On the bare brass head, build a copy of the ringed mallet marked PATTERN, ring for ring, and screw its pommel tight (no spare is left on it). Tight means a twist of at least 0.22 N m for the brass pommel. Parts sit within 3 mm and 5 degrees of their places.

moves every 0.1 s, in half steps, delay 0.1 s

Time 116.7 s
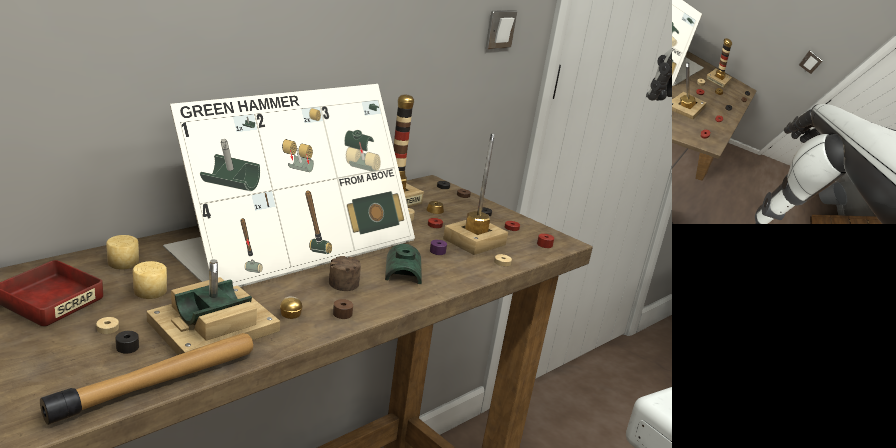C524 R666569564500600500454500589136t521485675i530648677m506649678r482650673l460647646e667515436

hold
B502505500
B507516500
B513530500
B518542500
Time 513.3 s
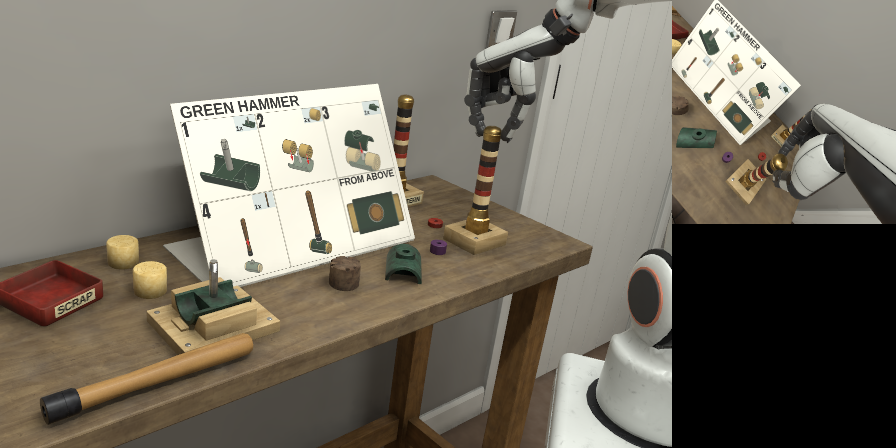C524 R575586556500600500420501560013t516541676i522587678m509564589r486561579l469560572e616514438

Rt513533489
R501496498502504501500
R501496498502504501500
R501496498500504500500
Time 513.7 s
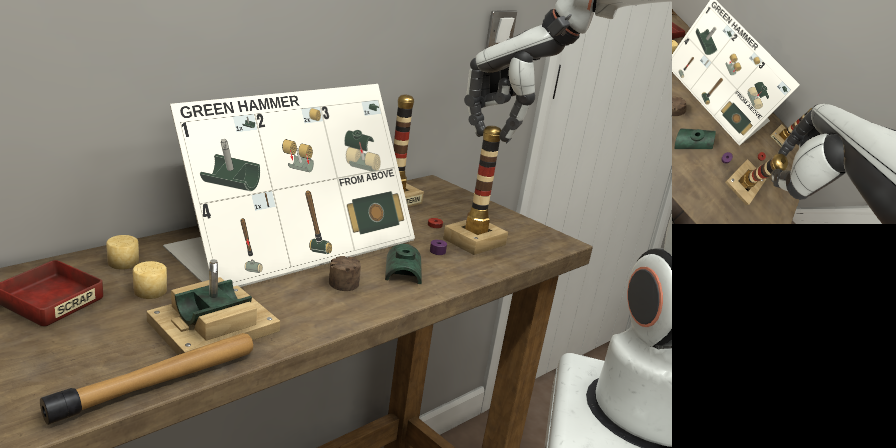C524 R575586556500600500421500562013t519541676i522587678m509564589r486561579l469560572e616514438

R500496500500504500500
R500496500500504500500
R499496497500504500500
R499496497500506500500
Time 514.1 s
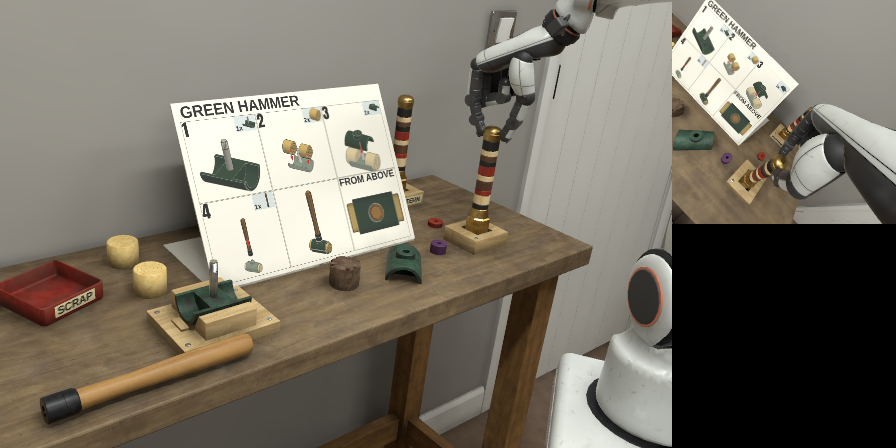C524 R575586556500600500422500563013t519541676i522587678m509564589r486561579l469560572e616514437

hold
R500496500500504500500
hold
R501496498501504498500
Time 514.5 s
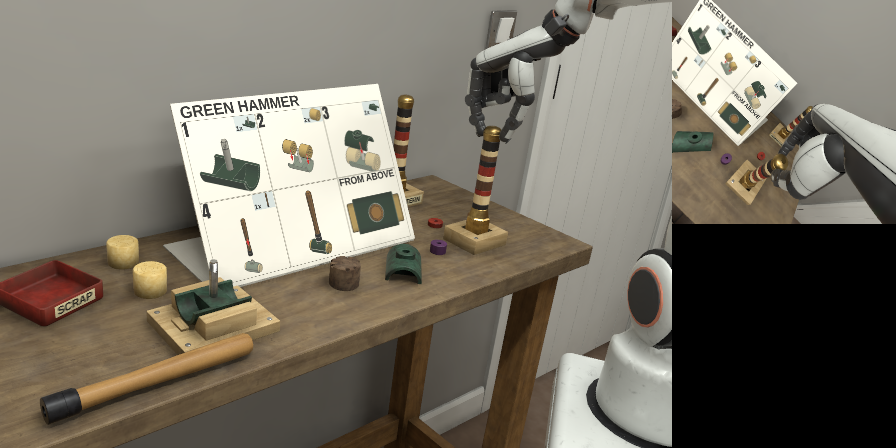C524 R575586556500600500424500565013t519541676i522586678m509564589r486561579l469560572e616514437

hold
R501496498500504500500t512532489i505472489
R500496500500506500500
hold
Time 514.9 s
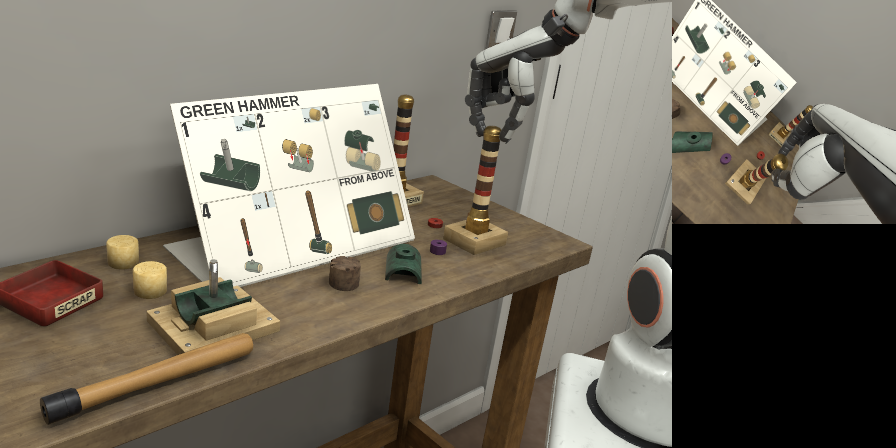C524 R575586556500600500425500566013t519541676i522586678m509564589r486561579l469560572e617515436

R499496497500504500500
R501496498500504500500
R501496498500506500500
R501498498500500500500
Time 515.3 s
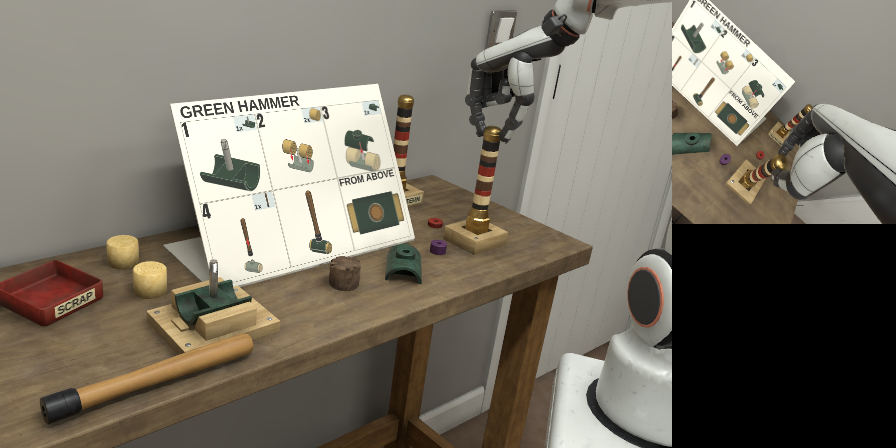C524 R575586556500600500426500568013t519541676i523586678m509564589r486561579l469560572e617515436

hold
Rt513532489
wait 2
Rt512529491i504475491
Rt505513497i501488497
Rt500499500i499500500
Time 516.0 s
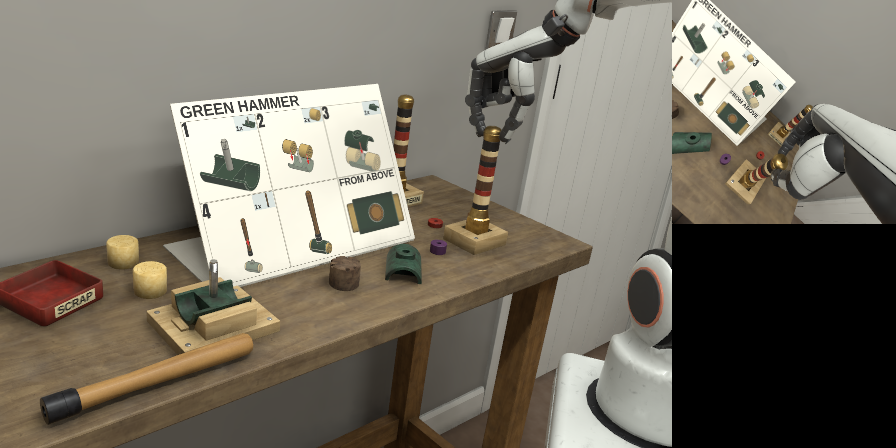C524 R575586556500600500426500567013t520541676i524587678m509564589r486561579l469560572e617515436

Ri499501500
Rt501499500i500501500
R500500500t501499500i500501500
Rt500497500i500503500
Rt501491500i499512499m500498507r500497504l501498505
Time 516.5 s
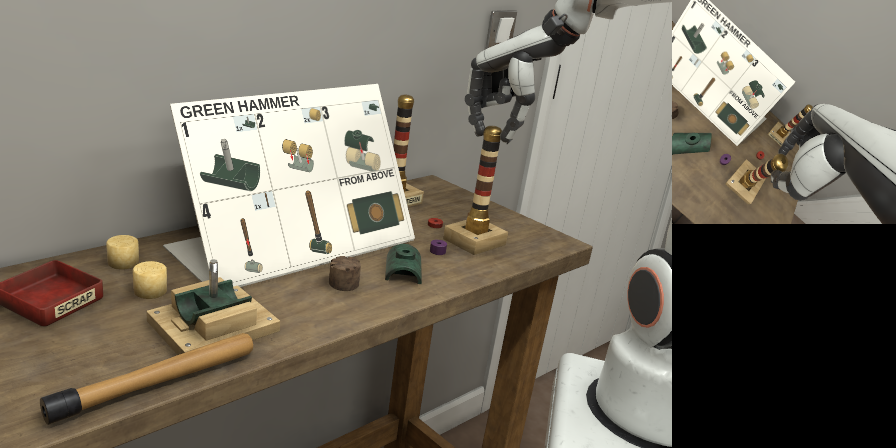C524 R575586556500600500426500567017t519538676i523589678m509564589r486561579l469560572e617515436

Rt502490500i499513500m500499506r500498504l500498504
Rt502495500m500499512r500497509l501497508
Rr500499506l500499505
Rm499500508l500501504
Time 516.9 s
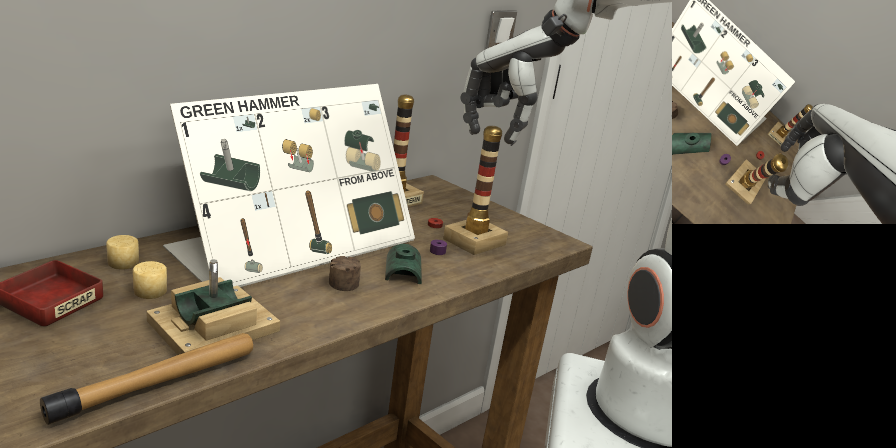C524 R575586556500600500426500567032t521529676i521602678m509562597r486558585l469557577e617515436

Rr500500503l500500502
Rr500500503l500500502
Rm500500501r500500503
Rr500500503l501499502
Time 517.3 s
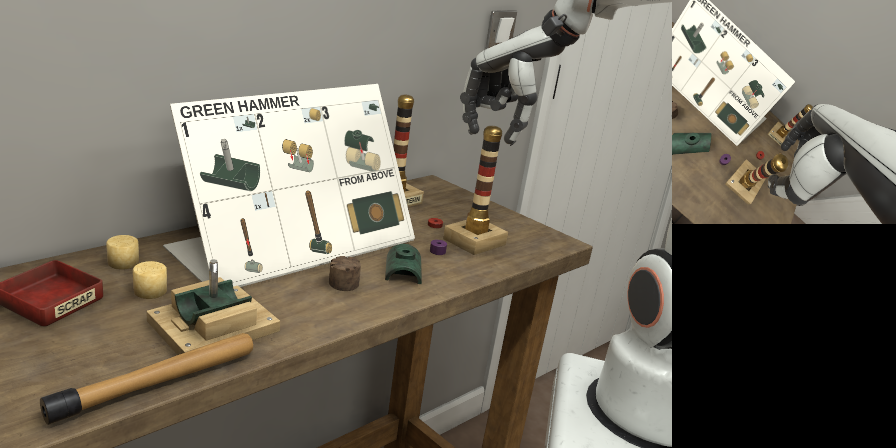C524 R575586556500600500426500567032t521530676i522604678m509562605r486558591l469557582e617515436

Rr500499502l501499501
Rt500499500i499501500l501499501
R501490498t500497500i499502500
R501476498t500499500i500501500
R500460500t500494500i500505500
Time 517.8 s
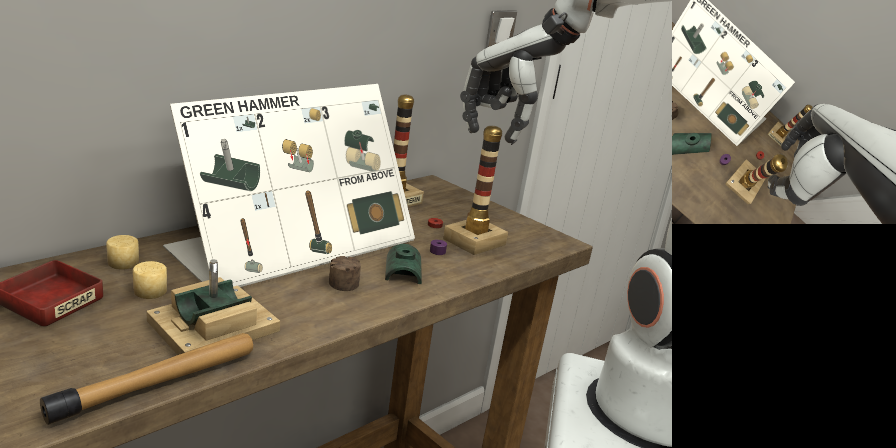C524 R575585556500600500426500567034t521528676i521605678m509562605r486557594l470556584e617515436

R498448499500498500500t500499500i500501500
R505438493t501495500i500505499
R513436484t501500500i500500499
R526438474t500494500i500506500
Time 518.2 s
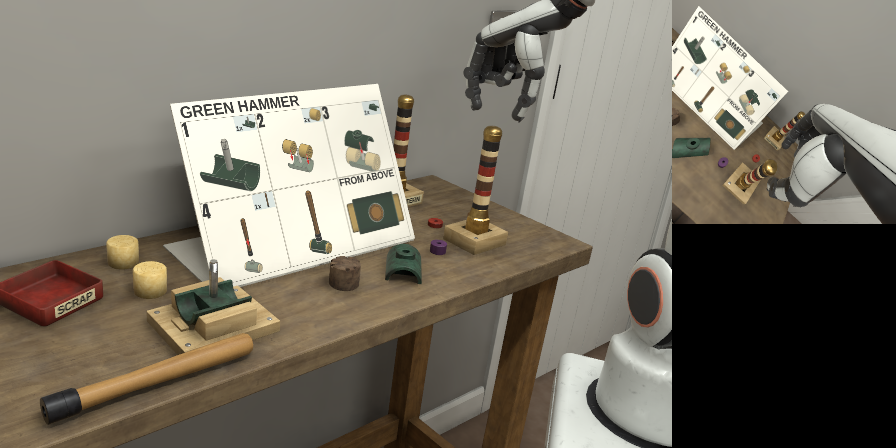C524 R576573555500600501426500567040t521524676i521609678m509562605r486557594l470556584e617515435

R535446465t500499500i500501500
R542458459t500494500i500506500
R546466454t500499500i500500501
R543474455t500494500i500505500
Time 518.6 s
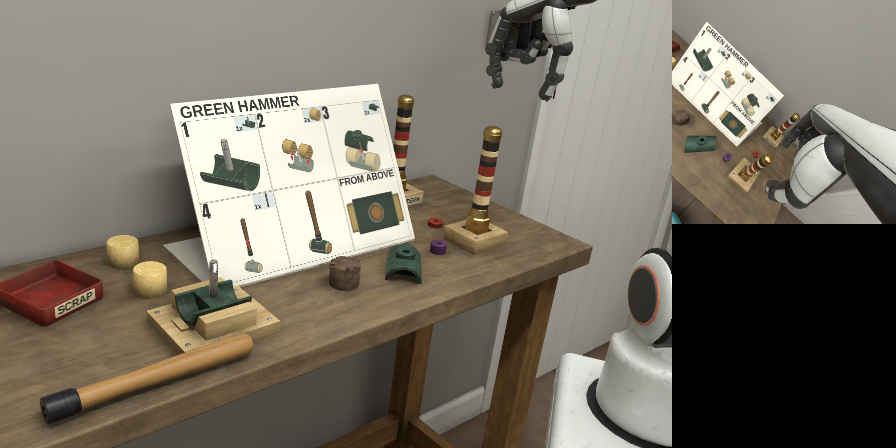C524 R584563548500600501426499567046t522520676i521614678m509562605r486557594l470556584e617515428

R538480462t500499500i500499500
R527488472t500495500i500505500
R519494482t500491500i500510500
R510500491t500485500i500515500
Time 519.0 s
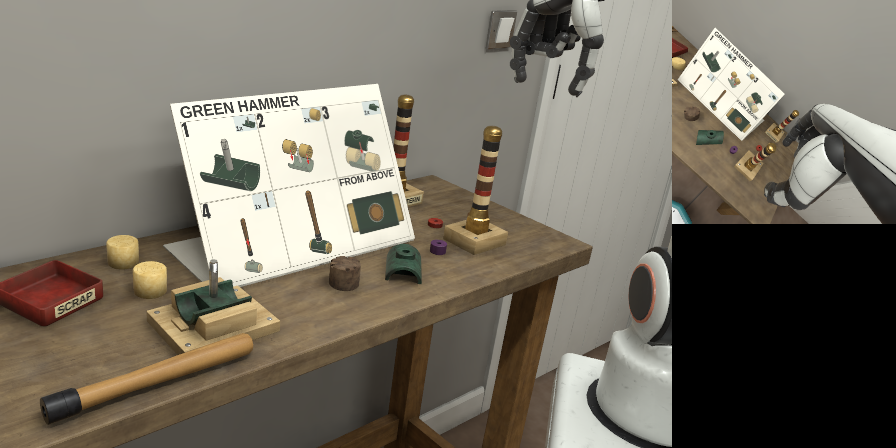C524 R591559540499600501426499567052t521516676i521617678m509562605r486557594l470556584e615517421

R503500497t500484500i500515500
R501500498t500490500
hold
hold
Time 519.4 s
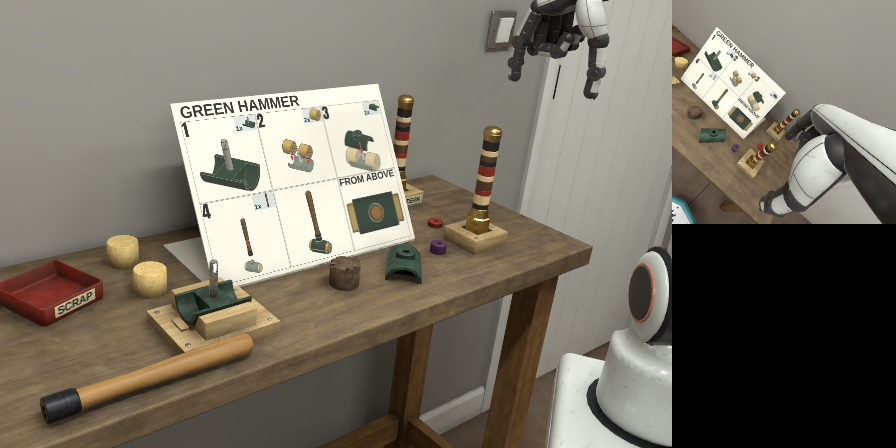C524 R592559540500600500426500567078t521499677i521634678m509562605r486557594l470556584e615517421

hold
hold
hold
hold
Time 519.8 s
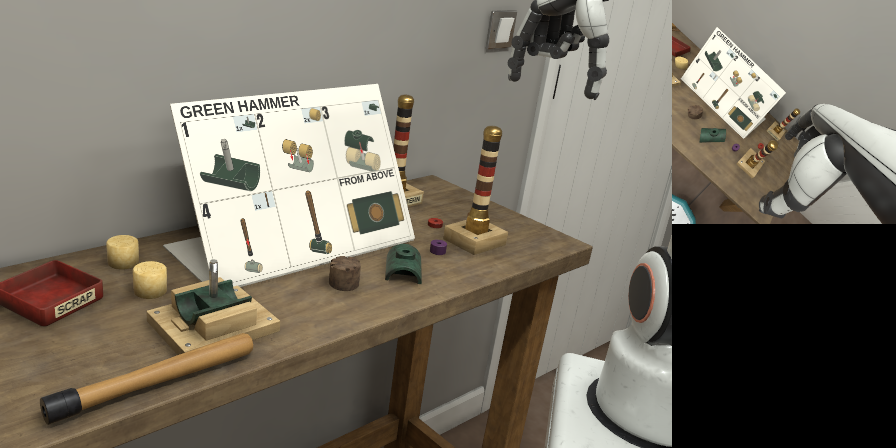C524 R592559540500600500426500567078t521498677i521634678m509562605r486557594l470556584e615517421

hold
hold
hold
hold
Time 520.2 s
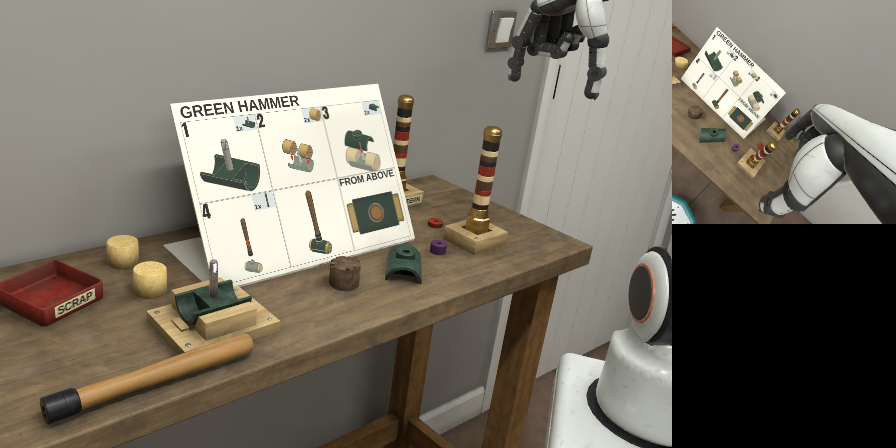C524 R592559540500600500426500567078t521498677i521634678m509562605r486557594l470556584e615517421

done
